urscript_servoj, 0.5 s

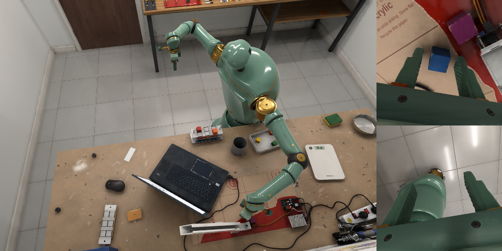R joints 137 88 -96 128 -126 134 9, 399 -389 911, 0 0 -100, -29 -96 0, 68. L joints 97 88 -82 81 123 -104 -36, 458 619 784, 0 0 -100, 88 48 0, 46. Torso joints 141. Base. Camera 838 717 2036, -23 -47 -85, -90 44 0
servoj([2.3867, 1.5321, -1.6765, 2.2318, -2.1925, 2.3475, 0.1536]) # right
rq_move(97) # right
servoj([1.6971, 1.5409, -1.4307, 1.4159, 2.1390, -1.8134, -0.6246]) # left
rq_move(149) # left
set_torso([0.141])
set_base([0.000, 0.000, 0.0000])

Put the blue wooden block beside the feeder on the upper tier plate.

servoj([1.6963, 1.5417, -1.4292, 1.4179, 2.1385, -1.8115, -0.6279]) # left
rq_move(255) # left
